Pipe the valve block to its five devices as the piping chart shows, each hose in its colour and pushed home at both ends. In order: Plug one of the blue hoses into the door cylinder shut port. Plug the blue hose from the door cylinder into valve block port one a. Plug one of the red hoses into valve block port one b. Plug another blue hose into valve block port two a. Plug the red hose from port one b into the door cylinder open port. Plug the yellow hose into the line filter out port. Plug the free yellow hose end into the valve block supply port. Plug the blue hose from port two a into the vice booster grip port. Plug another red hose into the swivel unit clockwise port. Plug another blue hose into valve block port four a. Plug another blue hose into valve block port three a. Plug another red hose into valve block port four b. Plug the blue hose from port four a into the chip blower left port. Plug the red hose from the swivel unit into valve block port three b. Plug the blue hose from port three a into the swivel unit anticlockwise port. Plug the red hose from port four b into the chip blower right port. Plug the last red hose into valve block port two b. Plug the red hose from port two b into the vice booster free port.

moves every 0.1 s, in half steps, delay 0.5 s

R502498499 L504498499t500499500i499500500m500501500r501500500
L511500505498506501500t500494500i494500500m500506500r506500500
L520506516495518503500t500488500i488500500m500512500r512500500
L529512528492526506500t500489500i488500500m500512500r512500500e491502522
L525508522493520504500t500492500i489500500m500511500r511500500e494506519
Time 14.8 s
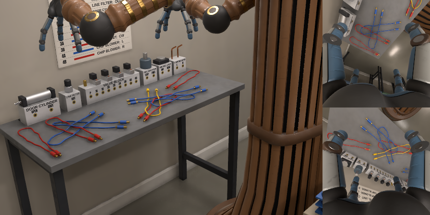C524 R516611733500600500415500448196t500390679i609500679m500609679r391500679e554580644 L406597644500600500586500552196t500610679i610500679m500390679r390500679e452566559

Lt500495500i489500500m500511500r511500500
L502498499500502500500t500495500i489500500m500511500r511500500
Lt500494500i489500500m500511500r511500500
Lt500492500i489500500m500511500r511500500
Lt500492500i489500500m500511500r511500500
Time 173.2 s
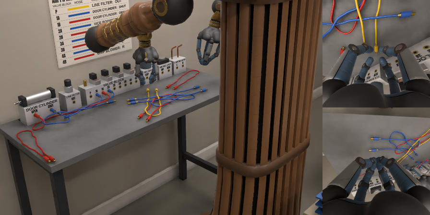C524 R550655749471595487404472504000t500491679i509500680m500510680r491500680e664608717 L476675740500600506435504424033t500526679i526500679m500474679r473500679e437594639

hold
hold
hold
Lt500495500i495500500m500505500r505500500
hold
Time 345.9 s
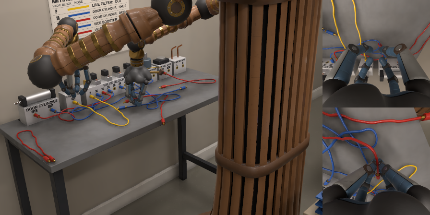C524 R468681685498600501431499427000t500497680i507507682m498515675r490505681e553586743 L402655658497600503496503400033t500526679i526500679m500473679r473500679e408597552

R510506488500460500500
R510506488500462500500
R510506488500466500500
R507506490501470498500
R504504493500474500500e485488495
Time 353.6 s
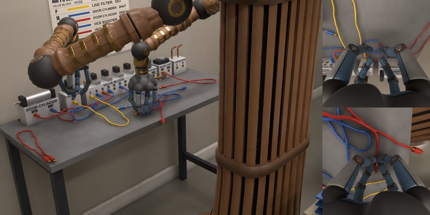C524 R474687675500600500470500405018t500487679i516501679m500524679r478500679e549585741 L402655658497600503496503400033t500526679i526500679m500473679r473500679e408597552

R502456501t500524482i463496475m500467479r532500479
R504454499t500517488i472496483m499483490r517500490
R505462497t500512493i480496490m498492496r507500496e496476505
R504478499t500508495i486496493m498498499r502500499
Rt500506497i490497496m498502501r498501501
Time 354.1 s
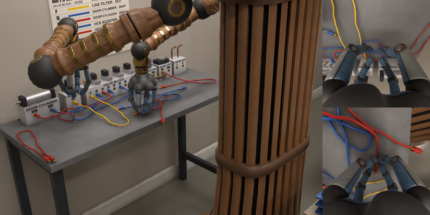C524 R474687675500600500470500405012t500491680i516504679m500523678r480500678e548585741 L402655658497600503496503400033t500526679i526500679m500473679r473500679e408597552

hold
Rt500507496i489497495m498501501
Rt500508495i488497494m498498499r502500499
Rt500509495i486497494m498497499r503500499
Rt500510494i485497493m499496498r504500498
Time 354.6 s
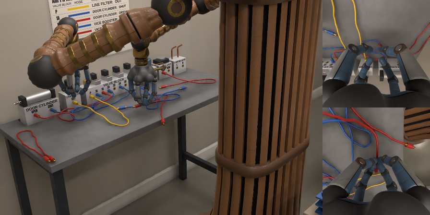C524 R474677675499600500470500405003t500491679i514503679m502513674r488499674e549579743 L402655658497600503496503400033t500526679i526500679m500473679r473500679e408597552

R501498504499508502500t500511494i484498492m499495498r505501498
R498496514499518504500t500512493i483498491m499494497r506501497
R497496524498530508500t500513493i482498490m498493496r507501496
R496496534497540511500t500514492i480498489m498492495r508501495
R495494538496544513500i479498488m498491494r509501494
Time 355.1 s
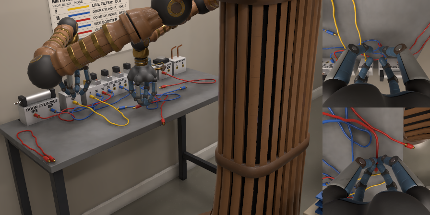C524 R474677675500600500470500405005t500491680i514502679m501515675r486499675e549579743 L402655658497600503496503400033t500526679i526500679m500473679r473500679e408597552

R494494540498546512500t500515491i478497487m498490494r510501494e543520511
R494496540499548510500i477497487m498489494r511501494e535516508
R494496540501548511500t500516490i476497486m498488493r512501493
R496496541502548509500t500517489i475497485m497487492r513501492
R497494543502548509500t500518489i474498484m497487492r514501492
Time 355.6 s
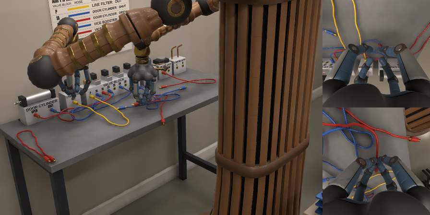C524 R473676679494600499450496413003t500491680i514503679m502514675r488499675e555582745 L402655658497600503496503400033t500526679i526500679m500473679r473500679e408597552

R500496548502548507500t500519488i472498483m497486491r515501491
R504496549503546505500i471498482m497485490r516501490e519514499
R509498555503544505500t500520487i470497481m497484490r517500489e522508503
R513498562505542506500t500521486i469498480m497483489r518500488
R520498571505536504500i468498479m497482488r519500487
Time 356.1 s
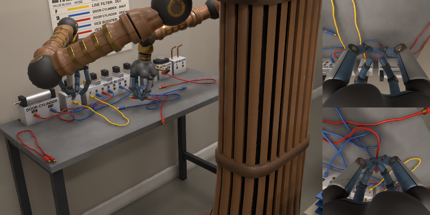C524 R470675691485599503418489444002t500491680i514502679m503513675r488499675e566588747 L402655658497600503496503400033t500526679i526500679m500473679r473500679e408597552

R529496578505532504500t500522485i467498478m497481487
R538498582507524506500t500523484i466498477r520501485e559498512
R542502588508516509500t500524484i465498476m496480486r521501485e567494512
R530508588507508506500t500524483i464498475m496479485r522501484e555492510
R511512583502500501500e529490507
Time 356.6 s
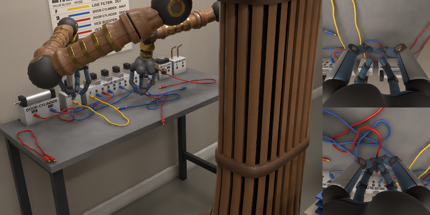C524 R471675706483598512402485484001t500492680i514502679m503512674r489499674e574592748 L402655658497600503496503400033t500526679i526500679m500473679r473500679e408597552

R489514570497496497500t500519488i472498483m496486491r515500491e497490503
R472516552493498494500t500515491i477498487m496491495r510500494
R470512537492500491500t500518489i473498484m496487492r514500491
R477508527493500494500t500517490i475498486m497490494r512500493
R489502516t500517489i474498485m497489493r513500492
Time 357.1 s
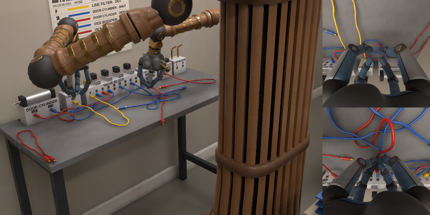C524 R480675729481596521402480503000t500492679i514502679m504511674r489500674e590591751 L402655658497600503496503400033t500526679i526500679m500473679r473500679e408597552

R499500504500500500500t500516490i476498486m497490494r511500493
Rt500515491i477498487m497491495r510500494
hold
hold
R498496506495500494500
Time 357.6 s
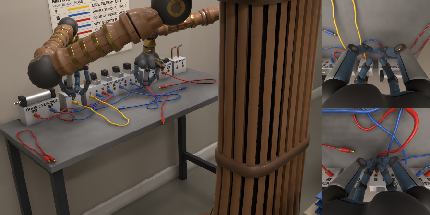C524 R474679743487598514401486503000t500492680i514502680m503512674r489500675e585590751 L401655658497600503496503400033t500526679i526500679m500473679r473500679e408597552

R494492513490500491500
R492490514488500490500
R492494512492500493500
R493500508497500497500e478494497
R496502507
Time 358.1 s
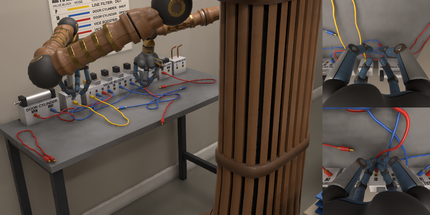C524 R473680744487598514401487503001t500491680i514502680m503512675r489500675e583589750 L402655658497600503496503400033t500526679i526500679m500473679r473500679e408597552

R496502507
R496504507
R496506507
R496504505
R498500506
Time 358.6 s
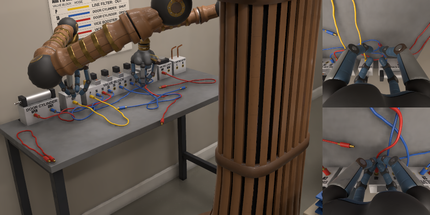C524 R471679747494600507400494504001t500491680i514502680m503512675r489500675e578588750 L402655658497600503496503400033t500526679i526500679m500473679r473500679e408597552

R498498506t500517489i475498485m497489493r512501492
R498496508t500520487i471498482m497486490r516501490
R498494508t500522485i467498479m497482488r519501487
Rt500525483i464498475m496479485r522501484
Rt500527481i461498472m496476482r525501481
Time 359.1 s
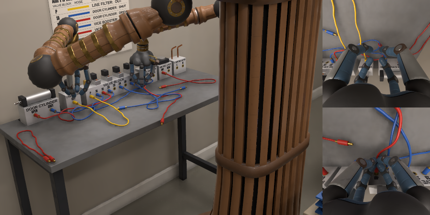C524 R469680749494600507400494504001t500491680i514502680m503512675r489499675e576588750 L402655658497600503496503400033t500526679i526500679m500473679r473500679e408597552

Rt500530478i458498468m496473479r529501478
hold
Rr528501478
R503498503508500507500
R505496504517500513500
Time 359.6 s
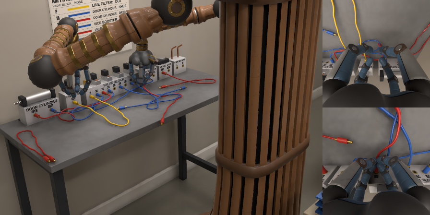C524 R469680750494600507400494504000t500492680i514502679m504511674r489499674e575588750 L402655658497600503496503400033t500526679i526500679m500473679r473500679e408597552

R503494505513498512500
R500496506506498508500t500527481i461498472m496477483r525501482
R497496510t500523484i466498477m496481487r520501486
R495496511t500520487i471498482m496486491r515501490
R492496512t500516491i476498487m496491495r510501494
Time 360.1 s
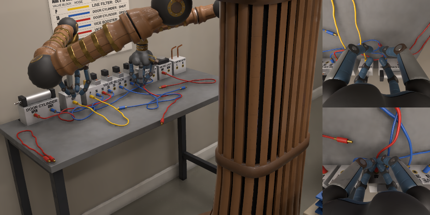C524 R469680750492599509400492504000t500492680i514502679m504511674r490499674e576588750 L402655658497600503496503400033t500526679i526500679m500473679r473500679e408597552

R492494514t500512493i482498491m496497498r505501497
R492494514t500509495i487498494m496502501r500502500
R494496513t500509495r500502500e487492500
Rt500510494i486499493r502502499
Rt500512494i485499493m497498499r503502499
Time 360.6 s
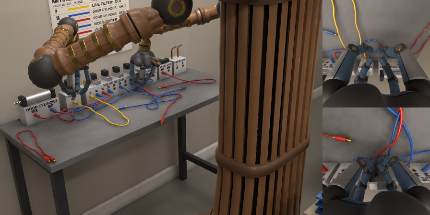C524 R468679750487598514401486502000t500491680i514502680m504511674r489499674e580589750 L402655658497600503496503400033t500526679i526500679m500473679r473500679e408597552

Rt500513493i484499492m497497498r504502498
Ri482499491m497495498r506503497
Rt500515492i481499490m497494497r507503496
hold
R505498506t500508494i488500492m497499498r502503498
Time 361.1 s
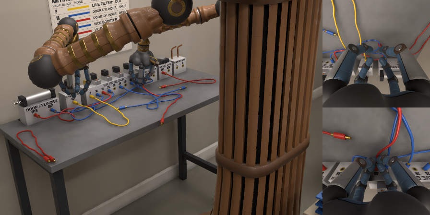C524 R467679751487598514401486503004t500489681i514501680m503513675r488498675e578588750 L402655658497600503496503400033t500526679i526500679m500473679r473500679e408597552

R508498500t500494497i502499496m497507501r493503501
R506498500t500492496i511499498m497512503r487502503
R506494500t500484500i512499499m498513504r487501504
R514476496499500498500t500484501i511498501m498512504r488502504
R522458488493502494500t500487501i505500501m500504501r495501501
R534452477485508487500t500498500i501500501r499500500
R546458472480518482500t500503500i499500500m500499500e498482506
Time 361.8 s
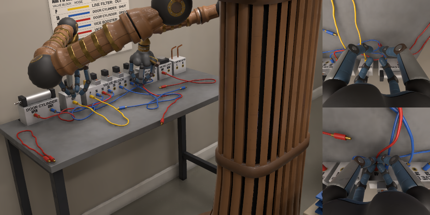C524 R467679751486598514401486502009t500487679i517501679m502516675r485499675e579588750 L401655658497600503496503400033t500526679i526500679m500473679r473500679e408597552

R555470477485534487500m500499500e515494505
R562482487492548493500e539506503
R566490497496556499500e549512502
R565492501502558501500
R563494504504558499500
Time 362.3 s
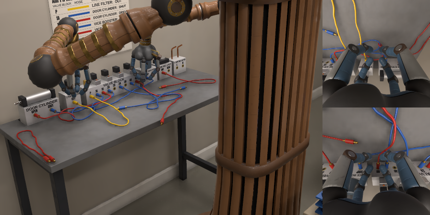C524 R473671748493599508401492508037t500471679i527500679m500527679r473500679e581585752 L402655658497600503496503400033t500526679i526500679m500473679r473500679e408597552

R561494506504558499500
R559496505504556499500e545514495
R560498503504556499500e542514494
R558496503504556499500e538518491
R558496501505556497500e534520489
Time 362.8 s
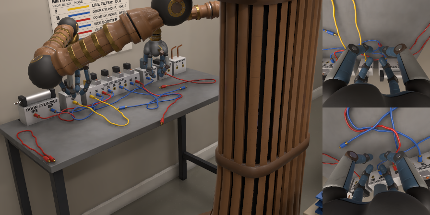C524 R490667745498600505416496553034t500474679i527500679m500526679r473500679e593586753 L402655658497600503496503400033t500526679i526500679m500473679r473500679e408597552

R558496503503556497500e531520488
R554498502503554497500e528518490
R548496502503546497500
R541496502503538497500
R531498501503528497500
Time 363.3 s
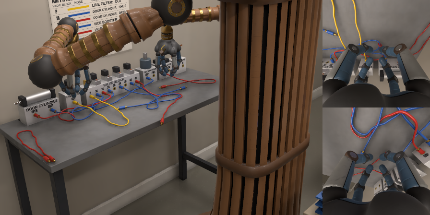C524 R506666747502600509456493589033t500474679i527500679m500526679r473500679e607591751 L402655658497600503496503400033t500526679i526500679m500473679r473500679e408597552

R521500500501518498500
R511498499501510498500
R502498499
hold
hold
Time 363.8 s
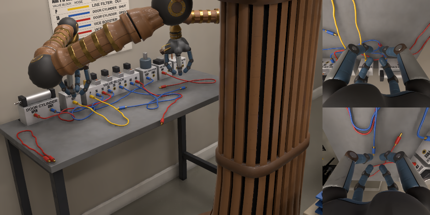C524 R519665748508599510498490599033t500474679i527500679m500526679r473500679e617596747 L402655658497600503496503400033t500526679i526500679m500473679r473500679e408597552

R499516496497498503500
R497536491494498507500
R492556485491496510500e510534482
R490566484488496513500e513538477
R491566487490498512500e511538476
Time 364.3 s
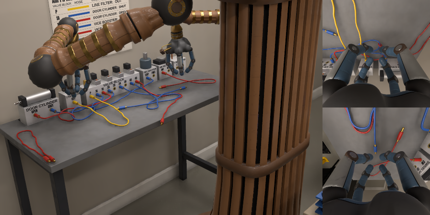C524 R521665748510599510505490599033t500474679i527500679m500526679r473500679e618597747 L402655658497600503496503400033t500526679i526500679m500473679r473500679e408597552

R497558491495498509500
R498542493
R501528498499500502500
R501514498
hold
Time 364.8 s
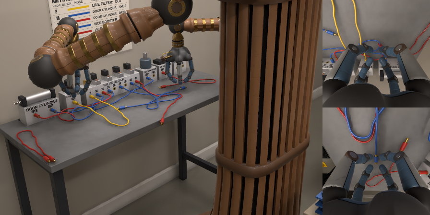C524 R519679745503600502503498600033t500474679i527500679m500526679r473500679e621604743 L402655658497600503496503400033t500526679i526500679m500473679r473500679e408597552

hold
Rt500502500i498500500m500497500r503500500
Rt500504500i495500500m500495500r505500500
Rt500504500m500495500
Rt500504500i495500500m500495500r505500500
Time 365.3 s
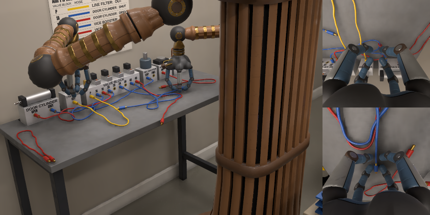C524 R518687744500600500502500600033t500474679i526500679m500526679r473500679e622609739 L402655658497600503496503400033t500526679i526500679m500473679r473500679e408597552

Rt500504500i495500500m500500499r500501500
Rt500504500i495500500m500501500r499500500
Rt500504500i495500500
Rt500504500i495500500
Rt500505500i495500500
Rt500505500i494500500
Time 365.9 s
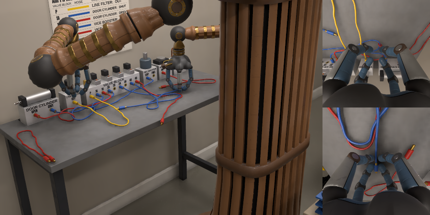C524 R518687744500600500502500600023t500480679i520500679m501522679r478499679e622609739 L402655658497600503496503400033t500526679i526500679m500473679r473500679e408597552

Rt500506500i493500500
Rt500507499i498500499
Rt500508498
Rt500505497i494499497m500498499r501500499
R504502501t500513492i479497489m500484492r516500492
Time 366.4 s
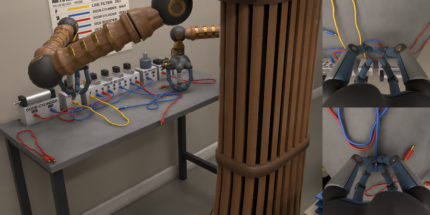C524 R517687744500600500502500600020t500484680i516500680m500523679r477500679e622609739 L402655658497600503496503400033t500526679i526500679m500473679r473500679e408597552

R504492501t500522485i466496478m500470482r529500482
R502478499t500529479i458497467m499464474r536501475
R502464501t500525482i462497472m498476483r523502484
R502458501t500520487i469497480m498484490r515502491e496480513
R500460500t500514492i477497487m498492496r507502496e493480515
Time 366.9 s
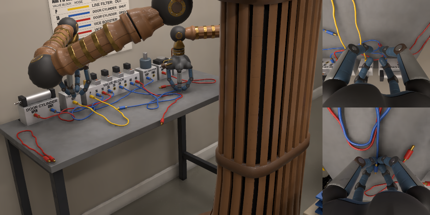C524 R517687743500600500502500600014t500488680i514503680m500522679r478500678e622610739 L402655658497600503496503400033t500526679i526500679m500473679r473500679e408597552

R500468500t500510494i483497491m498497498r501502499e493486510
R500482500t500506497i489497495m498502502r496502502
hold
hold
R502498499t500507496i488497494
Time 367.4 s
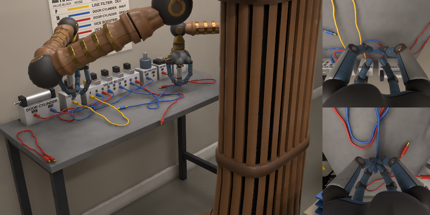C524 R518680744500600500502500600002t500490679i512503679m502512674r489498673e623607741 L402655658497600503496503400033t500526679i526500679m500473679r473500679e408597552

Rm499500500
hold
hold
hold
hold
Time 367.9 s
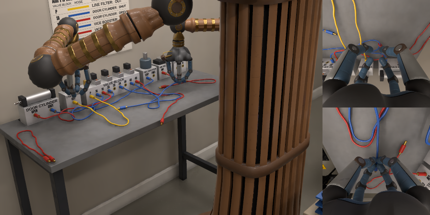C524 R518677744500600500502500600005t500489680i513503680m501514676r486499675e622605742 L402655658497600503496503400033t500526679i526500679m500473679r473500679e408597552

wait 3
R510498507502492499500
R521498519503482497500
R531498530506474493500
R537496536509468492500
R540494539511462493500e521456515
R542496540512460495500e525454514
R539496543512458495500
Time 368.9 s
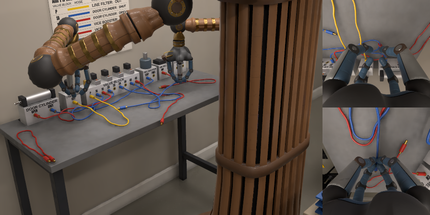C524 R519677745501600501497499600005t500489680i513503680m501514675r486499675e623604742 L402655658497600503496503400033t500526679i526500679m500473679r473500679e408597552

R537496543510458495500
R532498541511458497500
R528500540511456499500e526462504
R524498539511454499500
R520494539511454499500
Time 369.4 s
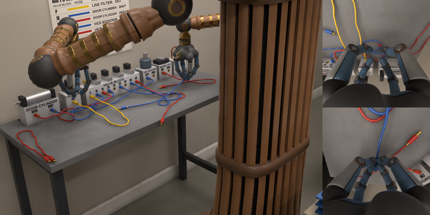C524 R529676756505599511464491593005t500489680i513503680m501514675r486499675e629594745 L402655658497600503496503400033t500526679i526500679m500473679r473500679e408597552

R514496538508452500500
R512498537508452502500
R509498538506454502500e521468500
R506498537506454502500e514466502
R499498539503456503500
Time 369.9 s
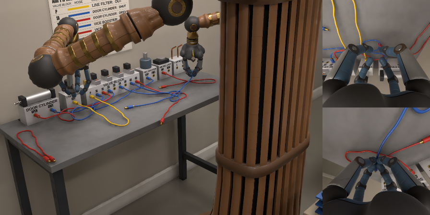C524 R537676769500597523428484568006t500489680i513503680m501514676r486499675e638584746 L402655659497600503496503400033t500526679i526500679m500473679r473500679e408597552

R494500542501460502500t500508496r500501500
R489504545498464499500i487497494m499498499r501501500
R482508547497470497500t500509495i486497493m500497498r502501499
R471510548495480496500t500510494i485496491m500495497r504501498e445494523
R465512542492490493500t500511494i483496491m500494497r505501498e432498525
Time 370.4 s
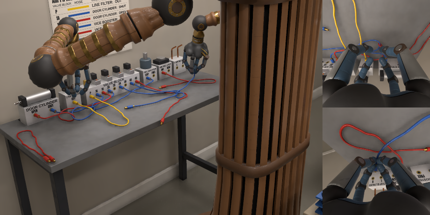C524 R538676780488596526406480529006t500489680i512503680m501514676r486499675e644575746 L402655659497600503496503400033t500526679i526500679m500473679r473500679e408597552

R469508533493496494500t500512493i482496490m499493496r506501497e437504521
R479504521495498494500t500510494i484496491m499495497r503501498
R493500508t500507496i489496494m499500500r499501501
hold
R502498499
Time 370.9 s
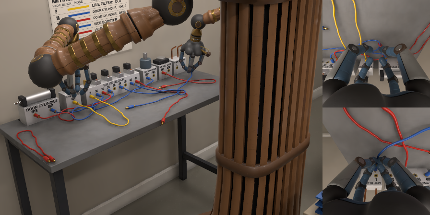C524 R533679793484597518402483503005t500490680i512504680m501514675r486499675e638571749 L402655659497600503496503400033t500526679i526500679m500473679r473500679e408597552

Rt500508496i488496494m500498500r500501500
Rt500509495i486496493m500497499r502501499
Rt500510495i485496492m500496498
R499498498t500508496i487496494m500498499r501501500
Rt500509495i486496493m499497498r502501499
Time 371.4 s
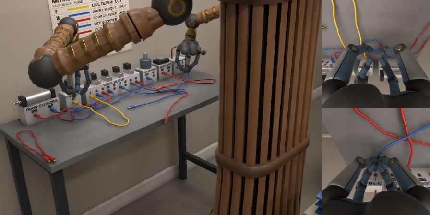C524 R529680796487598514401486503006t500489680i512504680m500515676r486499675e629571752 L402655659497600503496503400033t500526679i526500679m500473679r473500679e408597552

R499498498t500510495i485496492m499496498r503501499
Rt500511494i483496491m500494497r504501498
Rt500512493i482496490m500493496r506501497
Rt500513492i481496489m500492495r507501496
Rt500514492i480496488m499491495r508501496
